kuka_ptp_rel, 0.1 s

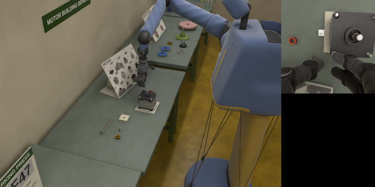R joints 108 34 -117 119 -69 5 94, 654 -143 161, 0 0 -100, 20 98 0, 12, tips 0 -18 177, 15 16 178, -15 17 178. Torso joints 751. Base. Camera 417 1676 1319, 11 -82 -56, -99 -14 0

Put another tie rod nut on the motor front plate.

PTP_REL {A1 0.78, A2 -0.28, A3 -0.94, A4 -0.10, A5 0.60, A6 0.36, A7 -9.89}
GRIP(11.7)
SET_torso({t1 -1.1})
